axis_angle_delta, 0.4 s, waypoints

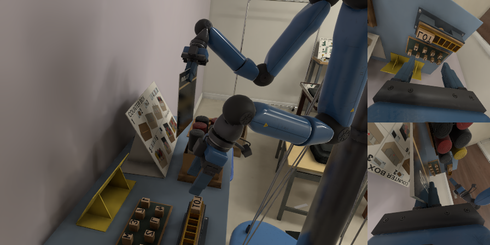R 522 11 368, 7 64 -77, -100 10 0, 6. L 386 399 205, 37 13 -92, -31 95 0, 68. Camera 291 915 626, 23 -87 -44, -96 -28 6

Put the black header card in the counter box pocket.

right position: -3.6 5.0 -0.8; rotation: -0.03 0.00 1.00 9.0; gripper: 0.0
left position: 0.1 0.0 0.0
